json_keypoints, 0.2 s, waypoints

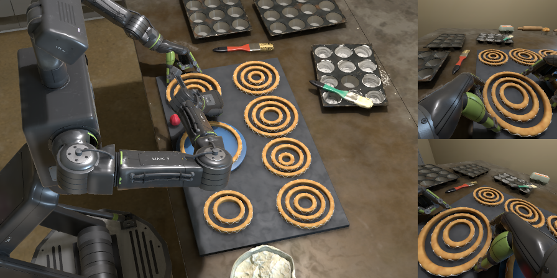R 427 159 830, -8 44 -90, 98 20 1, 67, tips 12 -10 123, 14 100 125, 6 44 74, -10 40 66, -21 39 60. L 396 305 829, 12 -60 -79, -98 -20 0, 68, tips 12 10 124, 13 -102 125, 6 -44 74, -10 -41 66, -21 -39 60. Base. Camera 131 -1134 2288, 15 62 -77, 97 -23 0
{"right": {"points": [436.9, 106.3, 938.1, 384.7, 149.9, 830.0, 470.1, 167.3, 830.9], "thumb": [11.6, -10.3, 123.2], "index": [13.8, 100.4, 125.2], "middle": [6.3, 43.5, 74.3], "ring": [-9.9, 40.3, 65.9], "little": [-21.1, 39.4, 59.8]}, "left": {"points": [381.2, 376.8, 923.9, 353.0, 296.1, 829.0, 439.0, 313.6, 829.1], "thumb": [11.9, 9.7, 123.5], "index": [13.5, -102.1, 124.7], "middle": [6.3, -44.0, 74.2], "ring": [-9.9, -40.7, 65.7], "little": [-21.3, -39.1, 59.9]}, "base": [0.0, 0.0, 0.000]}

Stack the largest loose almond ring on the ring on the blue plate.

{"right": {"points": [437.5, 99.2, 949.5, 390.7, 153.4, 846.7, 461.4, 167.8, 847.3], "thumb": [19.6, -6.3, 125.2], "index": [16.6, 101.1, 125.0], "middle": [6.3, 43.5, 74.4], "ring": [-9.9, 40.4, 65.3], "little": [-21.8, 39.2, 59.1]}, "left": {"points": [380.2, 384.2, 936.7, 361.2, 296.8, 848.7, 433.3, 311.5, 849.3], "thumb": [17.6, 6.1, 125.3], "index": [15.5, -100.1, 125.7], "middle": [6.3, -44.1, 74.2], "ring": [-9.9, -40.8, 65.0], "little": [-20.6, -39.4, 59.7]}}
